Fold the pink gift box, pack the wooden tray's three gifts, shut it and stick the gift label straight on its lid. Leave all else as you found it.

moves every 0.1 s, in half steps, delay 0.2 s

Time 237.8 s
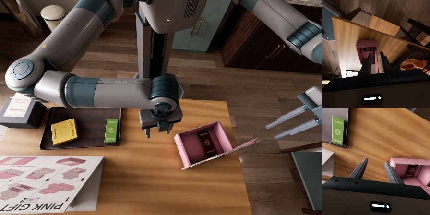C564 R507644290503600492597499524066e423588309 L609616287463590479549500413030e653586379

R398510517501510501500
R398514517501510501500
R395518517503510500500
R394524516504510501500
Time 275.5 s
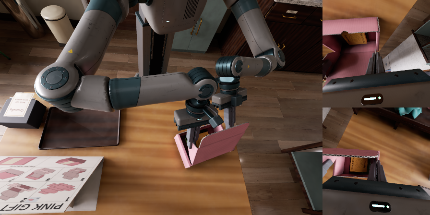C564 R542638277515589456403503474002e448583300 L585641293528569433591504541002e638618378

R494518514475496494500 L497516514476506490500
R494518514475496494500 L499516513477506489500
R496516513477496494500 L499516510479506490500
R496512510484496496500 L499510507484504493500
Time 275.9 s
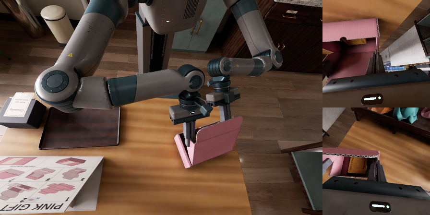C564 R541641279519580444404503472002e445588301 L585644295530556423592504539002e640622382

hold
L499500504
hold
hold
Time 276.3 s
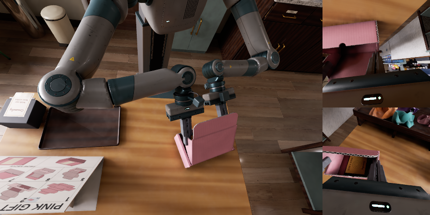C564 R540643280523573436405503469002e443592302 L585646296531547417593503536002e641626385

R500500503501500501514 L500498503500500500492
R500500503501500501510
hold
hold
R501494504
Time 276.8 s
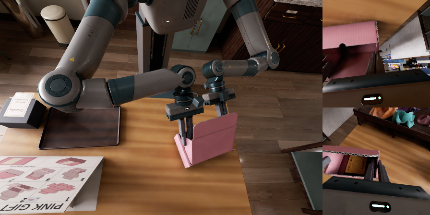C564 R540644281522573436405502469012e443592302 L585646296531547417593502536002e641626385

R496482516500498500500e499486499
R489466528499498501500
R483452540499498501500
R479446544501498501500
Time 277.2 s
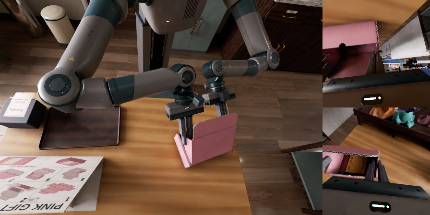C564 R540642282523574436405502469012e443591302 L585646296531547417593502536002e641626385

R466448528513496496500
R455454508525492489500
R456456490533488484500
R467456482535486482500
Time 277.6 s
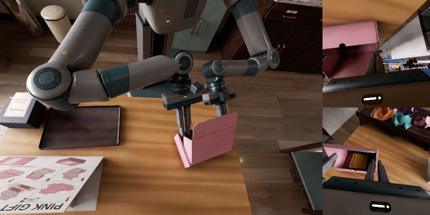C564 R535634287524575439406504467012e440587302 L585646297531547417593502536002e641626385

R484454476538486482500
R496450473538486482500e443466525
R504448476538486482500 Le501496499
R510448482537484480500
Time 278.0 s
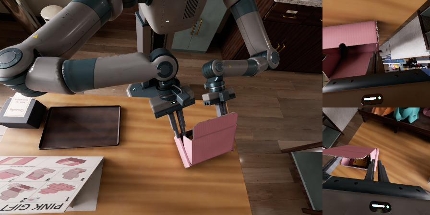C564 R530627284536583458410521462012e423581308 L585646297531547417593502536002e641626385

R523446489537484480500
R540448497537484480500
R558450501537484483500
R572456504535484484500
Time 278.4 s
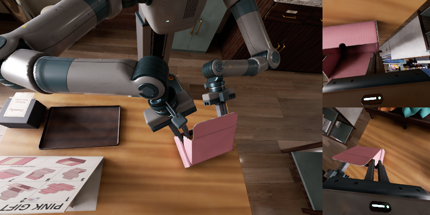C564 R532619280548586481416539461012e417576311 L585646297531547417593502536002e641625385

R579462511527488487500
R581470518518492490500
R579474534513496493500
R576480545511496494500
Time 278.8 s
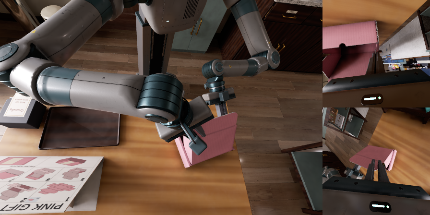C564 R544612281556583502423553463012e426576306 L585646297531547417593502536002e641625385

R562492557
R547504558506498497500
R527508544
hold
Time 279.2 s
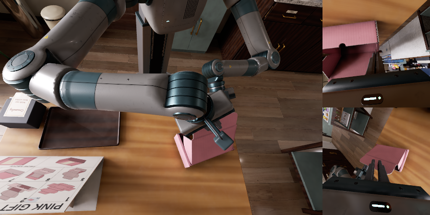C564 R556610288558581508426557465012e436576302 L585646297531547417593502536002e641625385

hold
hold
hold
hold
hold
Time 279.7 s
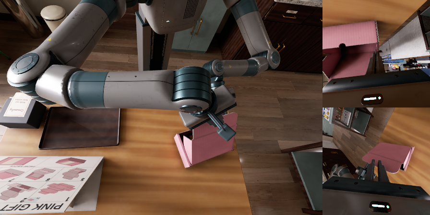C564 R558611292559580509426558466012e437577302 L585646297531547417593502536002e641625385

L501500501
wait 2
R499506513499500499500
R496512521
R494518525496500499500
R493520524
R494524523496500499500
R494526523496498499500
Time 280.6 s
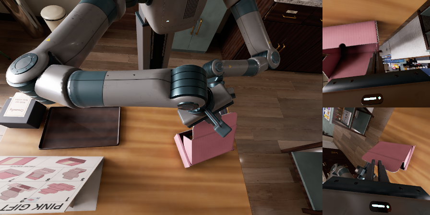C564 R557612294559580508427558465012e436578303 L585646297531547417593502536002e641625385

R493530521494498497500
R494532520493500499500
R496532518493500499500
R494532517493500499500
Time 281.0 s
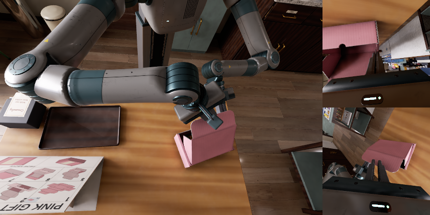C564 R556616298561579506428558463012e433580304 L585646297531546417593502536002e641625385

R494530517492500497500
R493532518492500497500e484512507
R493532518489498497500
R494532517489498497500 L501498501
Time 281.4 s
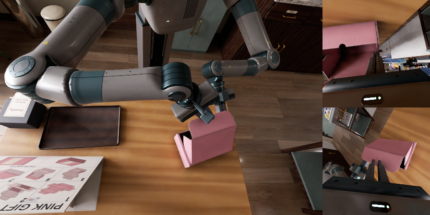C564 R556621300562578502428558460012e430583305 L585646296531546417593502536002e641625386

R497532514489500497500
R500532508489500497500
R501524507
hold
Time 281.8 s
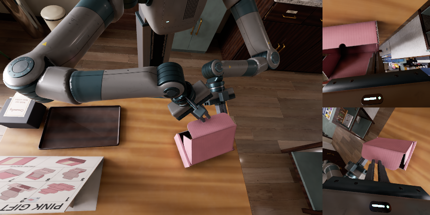C564 R555626302564577497430556456012e427585306 L585646296531546417593503536002e642626385

hold
hold
hold
hold
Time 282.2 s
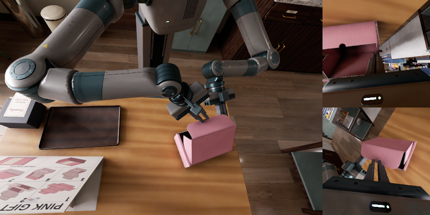C564 R555629302565576494431556454012e426587307 L585646296531546417593503536002e641626385

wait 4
L501498501501498501515
L501498501501498501510
R500500503500500500500
R501500501
L500496506
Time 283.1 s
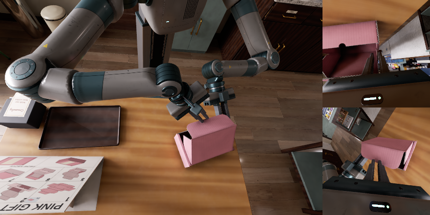C564 R554629302565576494431556454012e426587307 L585646296531546417593503536012e641626385

L496488521501502499500
L492478540500504497500
L489470554e506492503
L489472557501504499500
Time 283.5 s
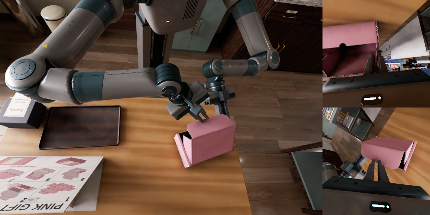C564 R554629302565576494431556454012e426587307 L585645298531547417593502536012e641626385

L500486551504512499500
L513506541508520500500
L523524525506518500500
L520534511
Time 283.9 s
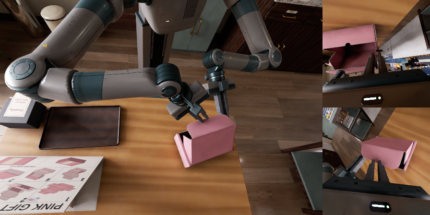C564 R554629302565576494431556454012e426587307 L583642307527548416595501531012e643625387

L513540501e517508525
L507536499
L504528499
L501522501
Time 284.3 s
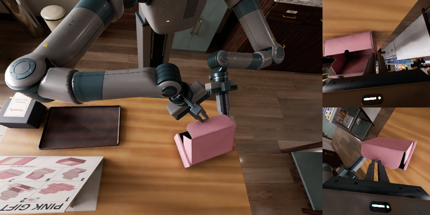C564 R554629302565576494431556454012e426587307 L586648308522549416597500525012e650625394

L501516501
L501512501
L501512501
L501512501503500500500
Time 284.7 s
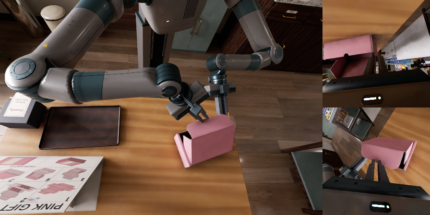C564 R554629302565576494431556454012e426587307 L586651308522549415597501525012e650626395

hold
hold
R501510499
R503520497
R504526493
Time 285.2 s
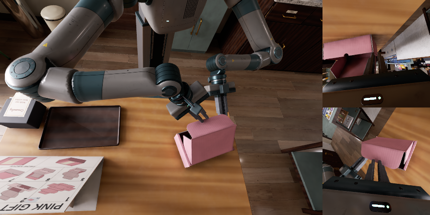C564 R554629302565576494431556454012e426587307 L586651308522548415597501525012e650627396

R506528492501500501500
R506528492504500501500
R506530492506500503500
R506530492507500504500
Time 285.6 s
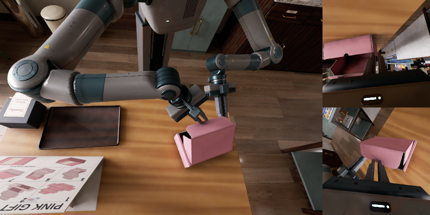C564 R555633302565576494431556454012e427589307 L586651308522548415597501525012e650627396

R506530492508500503500
R506530494508500503500
R503532497508500503500
R501532501510500504500
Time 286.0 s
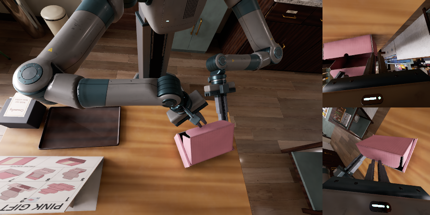C564 R555638300564577497430556456012e428591307 L586651308522548415597501525012e650627396

R500532506510500504500
R499530507508500503500
R499528507507500504500
R500520506
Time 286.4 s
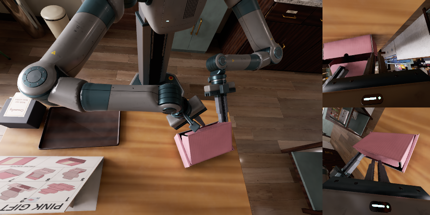C564 R555643300562578502429557459012e429593307 L587651308522548415597501525012e650627396

hold
hold
hold
hold
